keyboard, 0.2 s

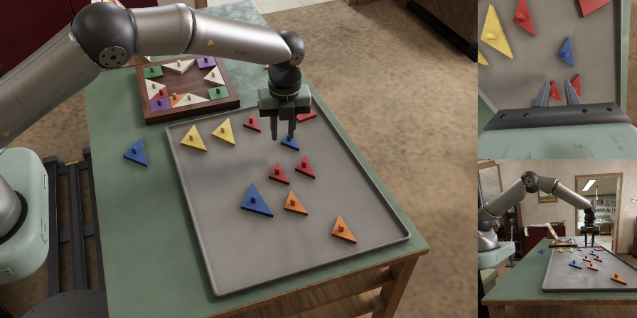R 70 713 787, -1 100 0, 100 1 8, 28. Base. Camera 800, -3 71 70, 100 5 0

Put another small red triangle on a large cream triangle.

> d20 f5 s17 q7
